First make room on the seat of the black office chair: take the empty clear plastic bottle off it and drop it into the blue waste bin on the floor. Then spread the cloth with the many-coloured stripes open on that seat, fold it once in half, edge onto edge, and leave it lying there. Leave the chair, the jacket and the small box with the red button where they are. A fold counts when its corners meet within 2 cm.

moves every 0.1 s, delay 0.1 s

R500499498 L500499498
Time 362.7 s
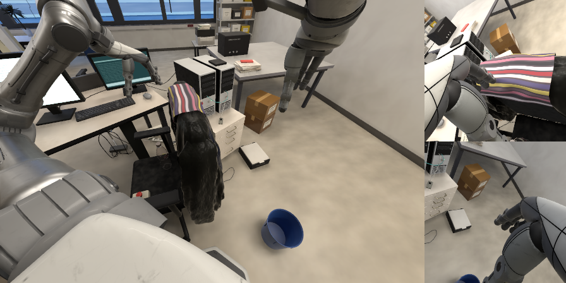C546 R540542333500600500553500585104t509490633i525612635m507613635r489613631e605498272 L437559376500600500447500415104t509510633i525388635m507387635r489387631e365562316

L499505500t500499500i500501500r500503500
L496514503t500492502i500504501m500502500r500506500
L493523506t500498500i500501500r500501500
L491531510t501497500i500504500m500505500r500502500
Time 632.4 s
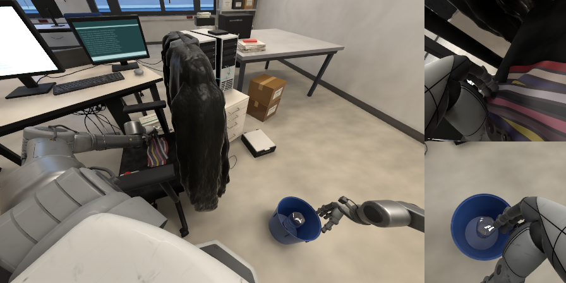C546 R618677301454586477553547571091t510497634i525605636m507605636r489605632e644567228 L394675425483598507475502403069t512491634i524407635m506406635r488406632e374580326

L505502499499508500500t499504500i503492500m500497500r500496500
L505502499499508500500
L505502500499508500500t499504500i503492499m500496500r500496500
L504501499499506500500
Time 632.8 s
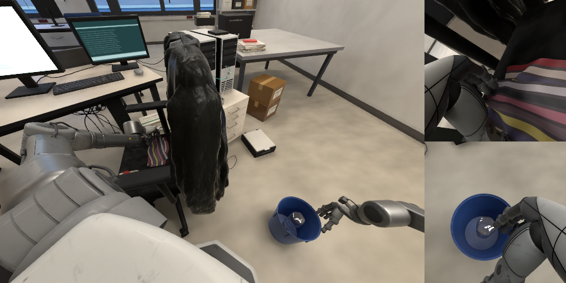C546 R618677301454586477553547571091t510497634i525605636m507605636r489605632e644567228 L395675425484598508465502406077t511495634i525401635m506403635r488402632e375578327

L502501498i502494500
Li501496500
Li501498500
Lt500497500i499502500m500501500r500502500
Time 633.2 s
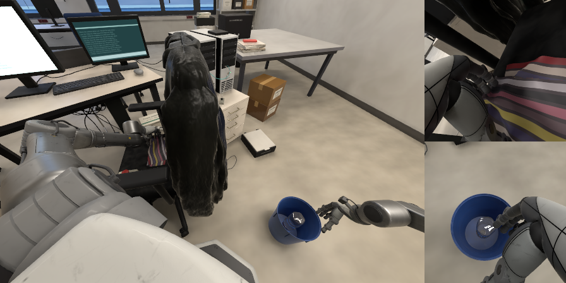C546 R618677301454586477553547571091t510497634i525605636m507605636r489605632e644567228 L396676425485598509460502408083t511498634i526396635m506400635r488400632e375577328

Lt500492501i498506501m500503500r500504500
L500501499499501501500t500493500i499505501m500502500
L499502499499503501500t499500500i499503500m500499500r500499500
L499504499501503500500t499507499i500499500m500495500r500494500
L499505498503501498500t499509499m500495500r500493500
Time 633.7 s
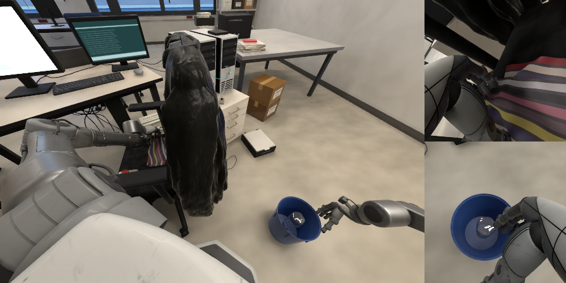C546 R618677301454586477553547571091t510497634i525605636m507605636r489605632e644567228 L396676426485598509458502409076t512492634i525398636m506402635r488403632e375576329

L498505496503500498500t499509499i500498500
L498505496t498510499
Lt498510499
L499504499t498510499
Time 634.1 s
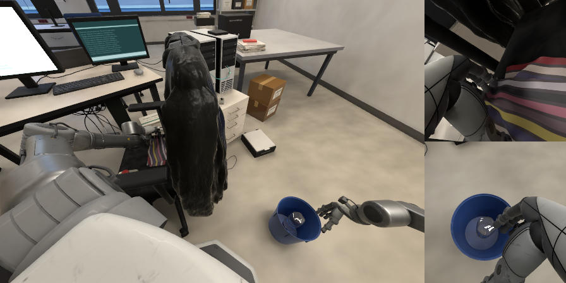C546 R618677301454586477553547571091t510497634i525605636m507605636r489605632e644567229 L396675426486598512457505410083t511496634i525397636m507397635r488396632e374578327

L499503498501501499500t498511499i500498500m500498500r500498500
L499503497501503499500t499509499
L499503497501504500500t499507499i500497500m500496500r500497500
L499502497501503500500
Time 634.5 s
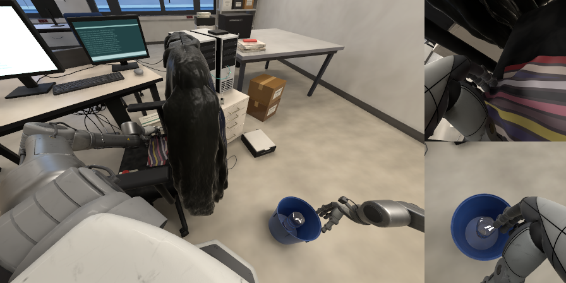C546 R618677301454586477553547571091t510497634i525605636m507605636r489605632e644567228 L396676425487598512455505411096t509508633i525395636m507396635r488395632e374577327

L499501497501503499500t500503499i500496500m500496500r500496500
L499502497500504499500t500500499
L499503497500504500500t500502500i501495499m500496500r500496500
L499503497500503500500
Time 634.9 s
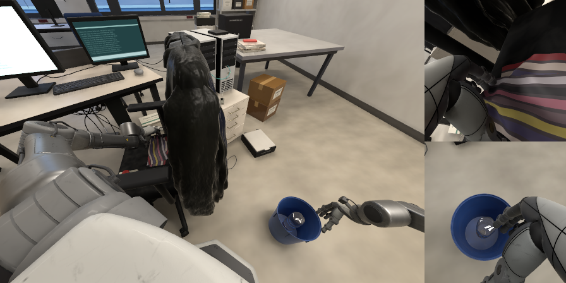C546 R618677301454586477553547571091t510497634i525605636m507605636r489605632e644567228 L396676425488598513451505413104t509512632i525390636m507391635r488390632e375576328

L499503498500503500500t500500501i501497499
hold
Lt500498500
L499502498
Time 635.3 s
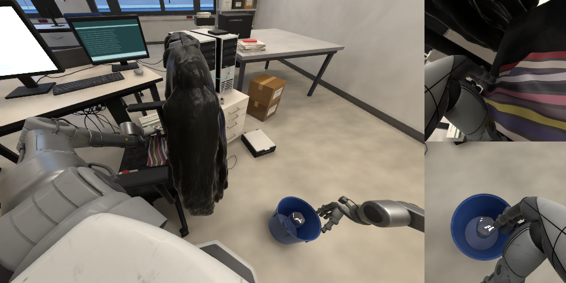C546 R618677301454586477553547571091t510497634i525605636m507605636r489605632e644567228 L396676424487598513448505415104t509511633i525387634m506389635r488388632e375575329

Li500501500
Lt500499501
L498502499i500502501
L499503499500501499500t497514494i500503501m500503500
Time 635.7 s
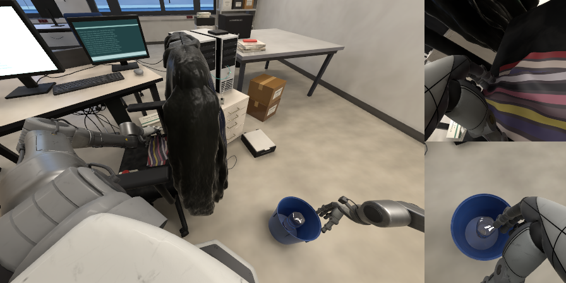C546 R618677301454586477553547571091t510497634i525605636m507605636r489605632e644567228 L396676424488598513448505415104t509510632i525387634m506388635r488388632e375575328

L500503499500502499500t500502499i500499500m500497499r501497499
L500504499500503500500t500502498i500496498m500494498r501495498
L501503499500504500500t499506497i501500500m500501500r500496498
L502503499500504500500t499506497i500501500m500503500
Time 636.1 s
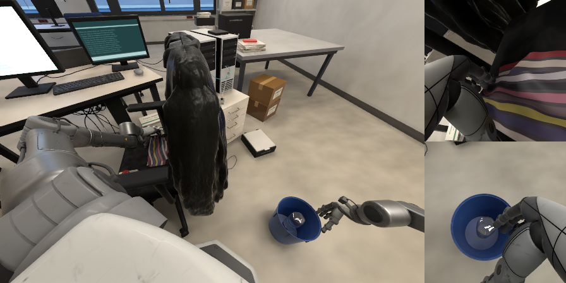C546 R618677301454586477553547571091t510497634i525605636m507605636r489605632e644567228 L396677424488598513446505416104t508516630i525386634m506386634r489385631e376574330

L502503499500503500500t499503499i501498499m501500500r500498499
L503504498499503501500t500497501i501493497m501494498r500497498
L503504498499503501500t500498500i502489495m501490496r500494496
L503504498499503500500t500500499i503488493m500490495
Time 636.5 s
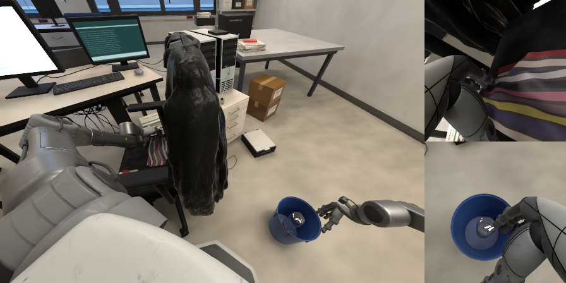C546 R618677301454586477553547571091t510497634i525605636m507605636r489605632e644567229 L397677425489598514442506418104t508520629i522388635m506386634r489382629e377574331

Lt500500499i503490493m500495497
Li503492492m500499499
Li501496496
Lt500497500i500501501
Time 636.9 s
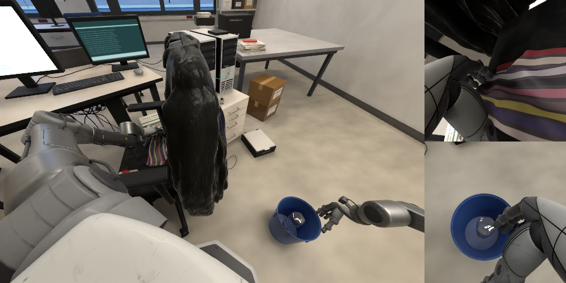C546 R618677301454586477553547571091t510497634i525605636m507605636r489605632e644567228 L397677425489598514440504420104t507521627i525378628m507377629r489377626e378573332

L501501499i499503504
Li499503503
Lt500498501
hold
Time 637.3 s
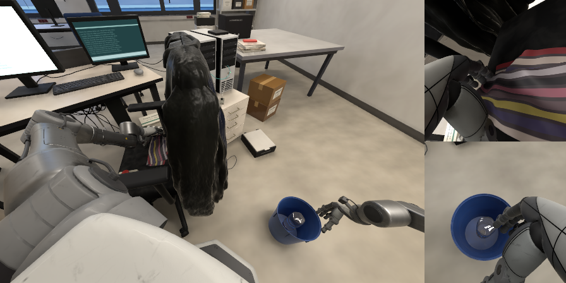C546 R618677301454586477553547571091t510497634i525605636m507605636r489605632e644567228 L397678424488598513440504420104t508520627i525377629m507377629r489377626e378572333

L501500500503500498500t500499501
L501499499506500496500
L500498498507500494500i500499500m500499500r500499499
L500499498508500494500
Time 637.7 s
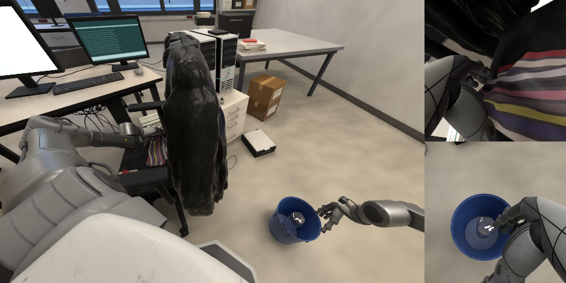C546 R618677301454586477553547571091t510497634i525605636m507605636r489605632e644567228 L397677424491598518440509421104t508521627i525378629m507378629r489377626e376575330

L500501499507499495500
hold
L499505499
L498504499502498498500
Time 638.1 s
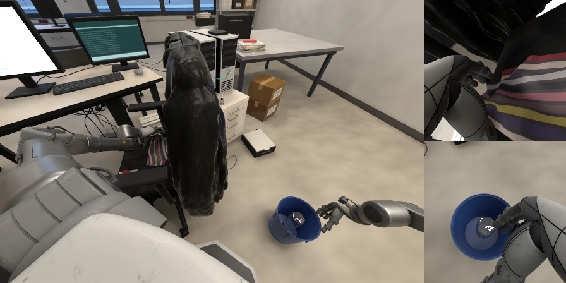C546 R618677301454586477553547571091t510497634i525605636m507605636r489605632e644567229 L397675425495597523441516421104t507522627i525377629m507377629r488376625e373580325

L496503498502496498500
L495503497502496497500
L495504496502496498500
L496504496502497498500
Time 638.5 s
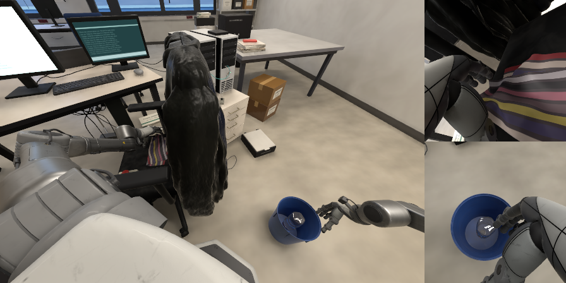C546 R618677301454586477553547571091t510497634i525605636m507605636r489605632e644567228 L396675424494597523444516419104t508518628i525377629m507377629r488376625e372581322

L495504496502497498500t500502499i500500499
L495504497502496498500t500503499
L495504497501497499500t499504499
Lt499505499
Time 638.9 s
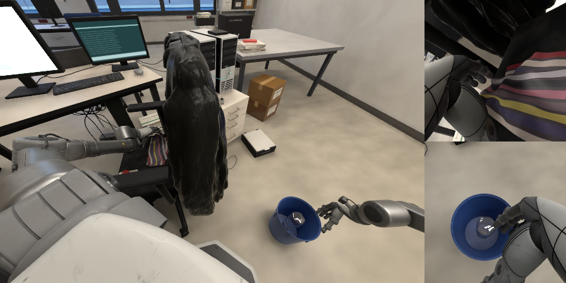C546 R618677301454586477553547571091t510497634i525605636m507605636r489605632e644567229 L394675423494597523449517416104t508518628i525377628m507377629r488376625e371583319

hold
hold
Lt500502499
L499498498
L499488498
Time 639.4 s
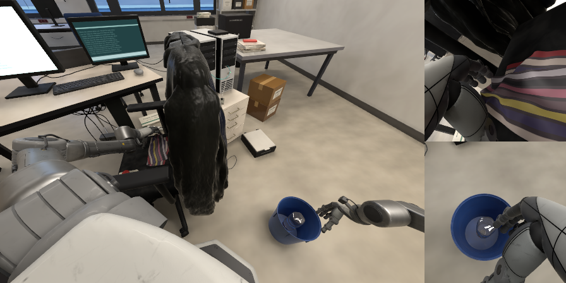C546 R618677301454586477553547571091t510497634i525605636m507605636r489605632e644567228 L394675423493597523449516416104t507521627i525377628m507377629r488376625e371583319

L501479500501497498500t500498500i500503502m500503501r500503502
L502478500500494498500t501496502m500503502
L503484501499490499500t501493504i500504503m500505503r500504503
L503492502497487499500t500496502i500504503m500505503r500504503
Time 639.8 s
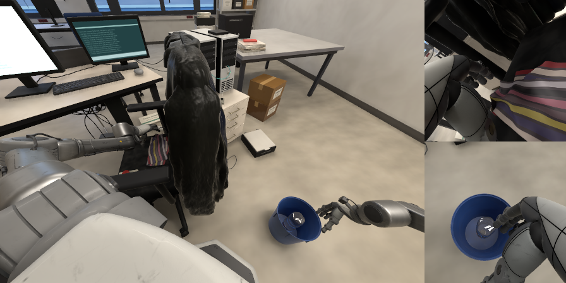C546 R618677301454586477553547571091t510497634i525605636m507605636r489605632e644567228 L394668423494597522455517412104t508520628i525379630m507379631r489379626e368580316

L503496502497485498500t501494503i500507504m500507504r500507504
L504496502497483497500i500506503r500505503
L504496502497483498500t501494503i500507503m500506502r500507502
L504496502497483498500t501493503i500508502m500508501r500508501
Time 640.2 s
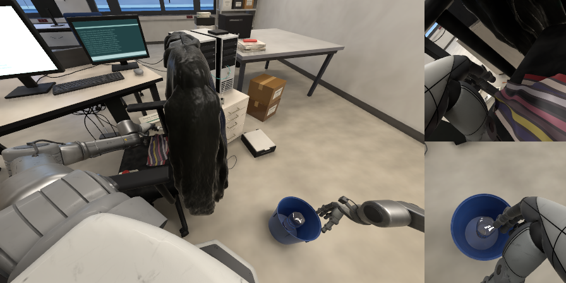C546 R618677301454586477553547571091t510497634i525605636m507605636r489605632e644567228 L396666424493599516478514403104t508513631i525386634m507387635r489386631e369586314

L504496502496483498500t501491502i500510501m500510500r500510500
L505496503496483498500t502490501i500510500m500510500r500510500
L505497502497483498500i500510500m500510500r500510500
L504496503497483498500t501494500i500510500m500510500r500510500
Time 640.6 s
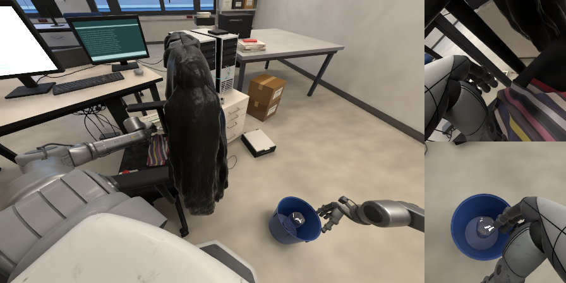C546 R618677301454586477553547571091t510497634i525605636m507605636r489605632e644567228 L397665425493599509501509400089t510503634i525398636m507398636r489397631e372591315

L503496502496484498500t501493500i500510500m500511500r500510500
L503497502497485499500t502490500i500510500m500506500r500506500
L503497502498488499500t502490500i500504500m500505500r500505500
L503498501498491499500t502490500i500504500m500505500r500505500
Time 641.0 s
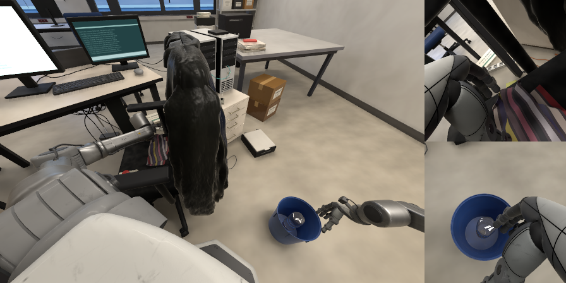C546 R618677301454586477553547571091t510497634i525605636m507605636r489605632e644567228 L399664426495600502529503404064t512492634i525412636m507410636r489409631e376595319

L502498500498494499500t501497500i500504500m500506500r500505500
Lt501497500r500504500
Lt500499500i500501500m500501500
Lt500493499i500504499m500502499
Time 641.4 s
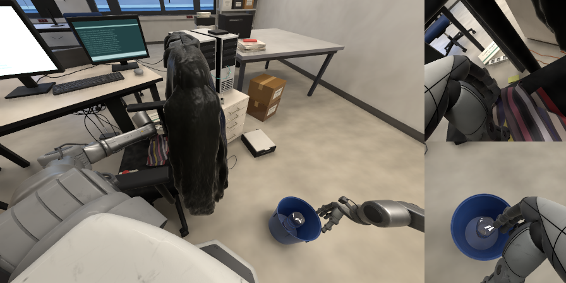C546 R618677301454586477553547571091t510497634i525605636m507605636r489605632e644567228 L399664426497600499536500407053t513485634i525416636m507416636r489415631e378597320

L500498500t500499500i500500499m500500499
Lt500499500i500501500e498490505
L501498500i500498500m500499500e494475510
Le494467514
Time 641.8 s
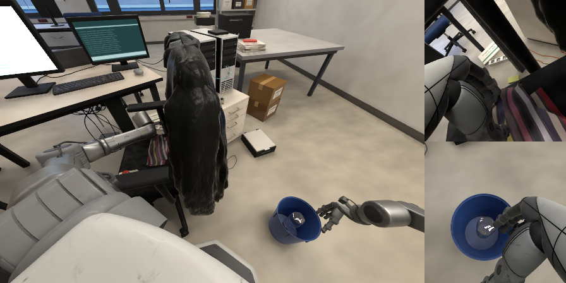C546 R618677301454586477553547571091t510497634i525605636m507605636r489605632e644567228 L399664426496600499535501406049t513482634i525418635m507417635r489416631e378595321

Li500499500e496466515
Le498467514
Le501470515
Le503473514
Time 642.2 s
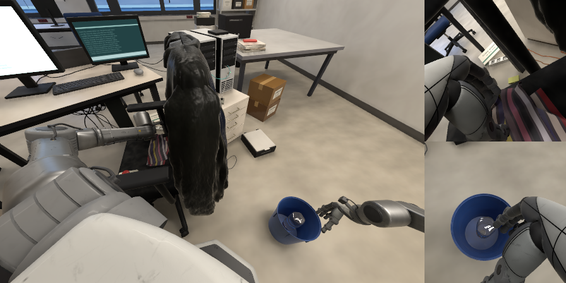C546 R618677301454586477553547571091t510497634i525605636m507605636r489605632e644567228 L399664426496600499535501406050t513482634i525416635m507417635r489416631e376580327

Le504475513
Le506477514
Le507479513
Le508482513
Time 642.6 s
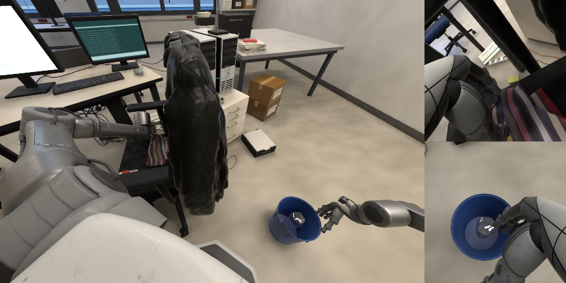C546 R618677301454586477553547571091t510497634i525605636m507605636r489605632e644567228 L399664426496600499535501406050t513482634i525416635m507417635r489416631e377569333

Le508483511
L500498499
hold
hold
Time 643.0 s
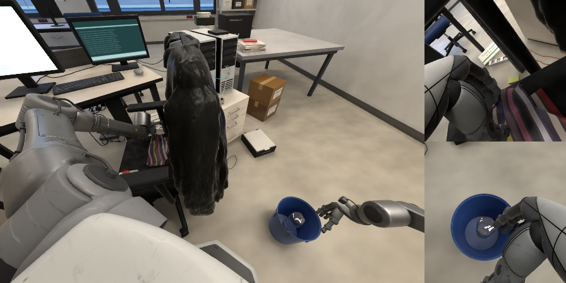C546 R618677301454586477553547571091t510497634i525605636m507605636r489605632e644567228 L399664426496600499535501406050t513482634i525416635m507417635r489416631e379562337

hold
L497502496500497502500t500502500i500497500m500497500r500497500
L495506493500495504500i500498500m500498500r500498500
L495509493500496504500t499504500i500496500m500496500r500496500
L496510495500497503500
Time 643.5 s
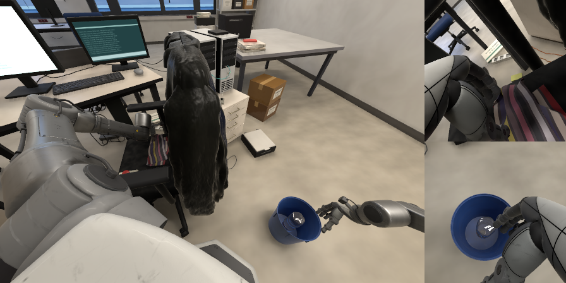C546 R618677301454586477553547571091t510497634i525605636m507605636r489605632e644567228 L398666425494600499539501408053t513484634i525415635m507415635r489414631e380563336

L498511497
L500511499
L500510499
L500509499
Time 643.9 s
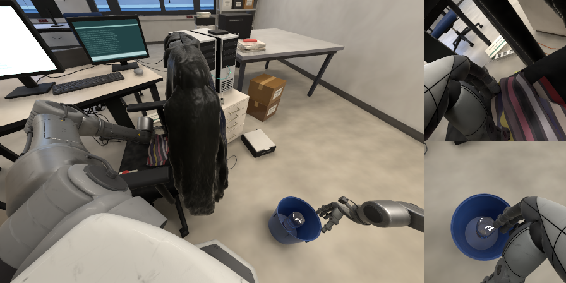C546 R618677301454586477553547571091t510497634i525605636m507605636r489605632e644567228 L397671424491600499541502409058t513486634i525412635m507412635r489411631e381567337

L500505499
hold
hold
Lm500499501
L501500500499500500500
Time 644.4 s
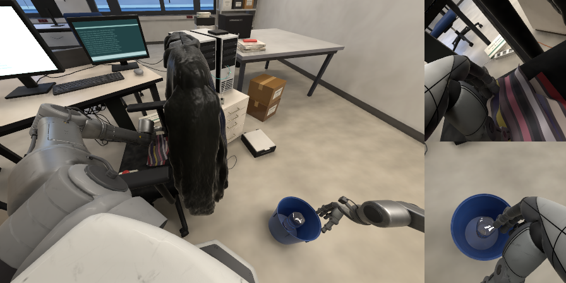C546 R618677301454586477553547571091t510497634i525605636m507605636r489605632e644567228 L397674424491600499541503409058t513486634i525412635m507412635r489411631e381570337

L501502500
L500502499499500500500
L500502499
L500501499
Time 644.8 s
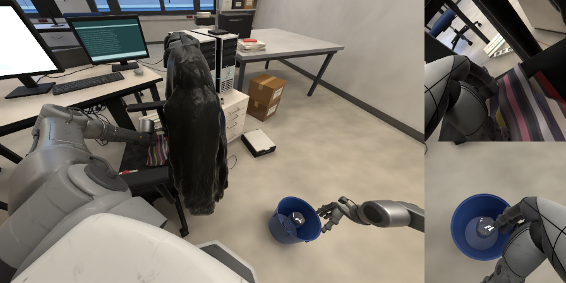C546 R618677301454586477553547571091t510497634i525605636m507605636r489605632e644567228 L397675424491600497541501409059t512487634i525412635m507411636r489411631e382570337

L500502499t500501500i500498500m500499500r500498500
L499503501t499503500i500496500m500496500r500497500
L499504502t500501500i500497500m500498500r500499500
L499504503t499504500i500492501m500495500r500497500
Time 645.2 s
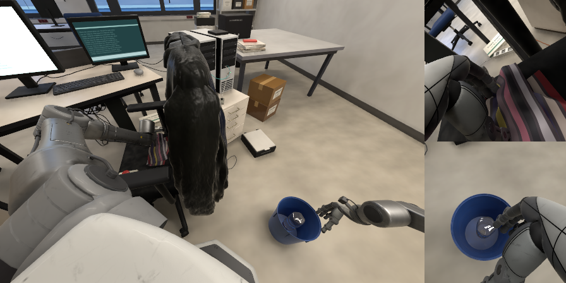C546 R618677301454586477553547571091t510497634i525605636m507605636r489605632e644567228 L397676424491600498541501409060t512488634i525413635m507410636r489410631e382571338

L499504503499500499500t500501500i500493501m500498500r500499500
L499504503t499504500i501488500m499495500r500496500
L498504503t500501500m499498500r500499500
L498504503498501500500t499504500i502484500m500494500r500496500
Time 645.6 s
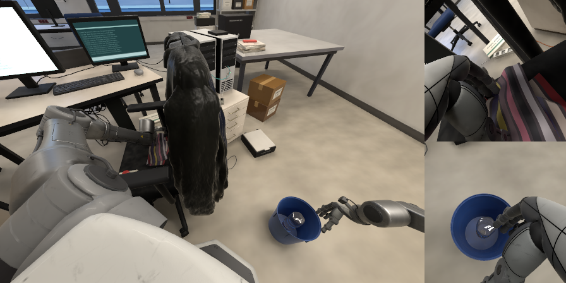C546 R618677301454586477553547571091t510497634i525605636m507605636r489605632e644567229 L397676426492600498541501409065t512491634i524413635m507407635r489407631e383572339

L498504503t499507500i502482499m500491500r500494500
Lt499509499i502479498m500488499r500492500
Lt499505500i502482497m500491499
Li502488498
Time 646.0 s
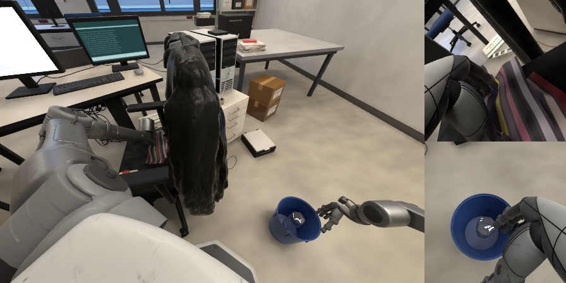C546 R618677301454586477553547571091t510497634i525605636m507605636r489605632e644567229 L396676428491600497540501409084t511497634i525398635m506397635r488400631e383573339

Lt500503500m500498500
Li499500501m500496501r500499500
L500503499t500492501i498511503m500501501
Lt500478500i498519504m500506501
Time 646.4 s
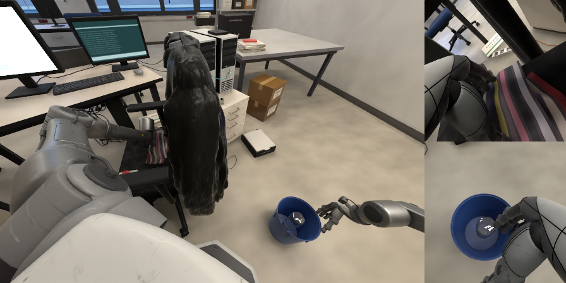C546 R618677301454586477553547571091t510497634i525605636m507605636r489605632e644567228 L396676428491600496540500409092t511498634i526386634m506394635r488398631e384573339

Lt502464497i499526503m500511501r500501500
Lt501471497i499520501m500510500r500503500
Lt500486497i500518499m500510499r500506500
Lt498502499m500510499r500509500
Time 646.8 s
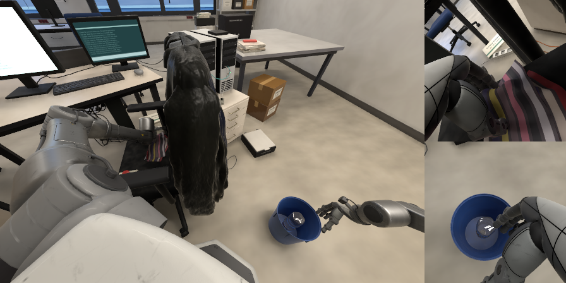C546 R618677301454586477553547571091t510497634i525605636m507605636r489605632e644567228 L396676428491600497540501409050t515469633i524402637m506404636r488398631e384573339

Lt497512501i501509499m500506500r500510500
Lt498513502i500505500r500510500
Lr500510500
Lm500501500r500507500
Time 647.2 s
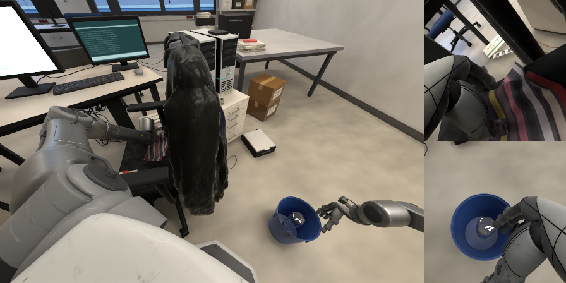C546 R618677301454586477553547571091t510497634i525605636m507605636r489605632e644567228 L396676428491600498541501409049t514475633i525408635m506412635r489410631e384573339

hold
hold
hold
hold
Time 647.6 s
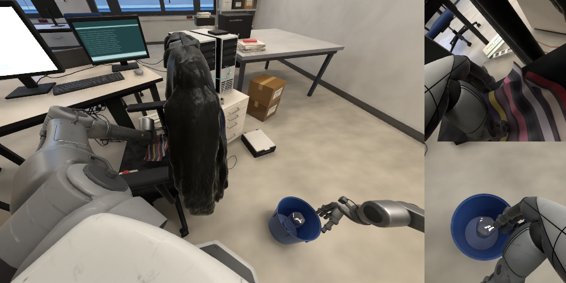C546 R618677301454586477553547571091t510497634i525605636m507605636r489605632e644567228 L396676428491600497541501409051t514477634i524408636m506413635r489417631e384573339

hold
L501505496t499507501i501503500m500498501r500498500
L501505494500500499500t498510501i501502500m500496501r500496500
L501505493t498510500i500503500m500498500r500494500
L501505493t498509501i500504500
L502506493t498512501i500503500r500496500
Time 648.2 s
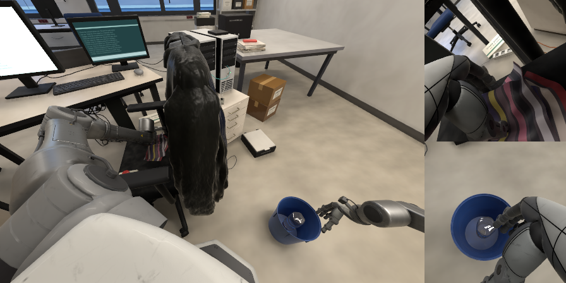C546 R618677301454586477553547571091t510497634i525605636m507605636r489605632e644567228 L396676427492600498541501409053t514478634i525408636m506410636r488413631e383572339

L502506492t498511500i500505500r500499500
L502507492t497516500i500501500m500498500r500498500
L502507492i500503500m500499500r501500500
L502507492t498515500i500502500m500499500r500498500
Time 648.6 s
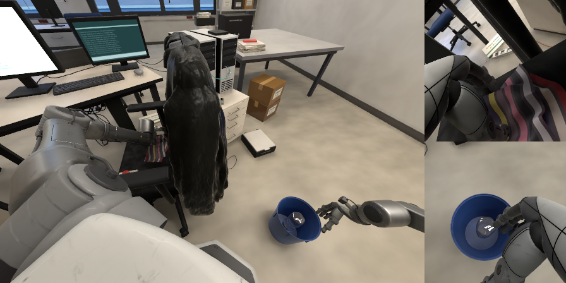C546 R618677301454586477553547571091t510497634i525605636m507605636r489605632e644567228 L397676426492600498541501409058t513483634i525409635m506410635r488410631e382572338

L502507492t497518499i499498500m500496500r500495500
Lt497522498i499494500m500492500r500492500
Lt496523497i499491500m500490500r500490500
L500506497t497519496i500488500m500487500r500490500
